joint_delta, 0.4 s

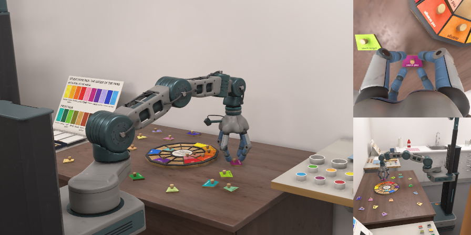R joints -29 37 66 37 0 77 -7, 740 3 887, 0 0 -100, 100 -3 0, 46, tips 0 -32 158, 33 0 158, 0 33 158, -32 0 158. Torso joints 589. Base. Camera -790 -1042 1508, 73 63 -25, 64 -76 -5

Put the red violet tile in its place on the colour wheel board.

R499501511504500484500460t500520500i479500500m500479500r520500500 B500500500
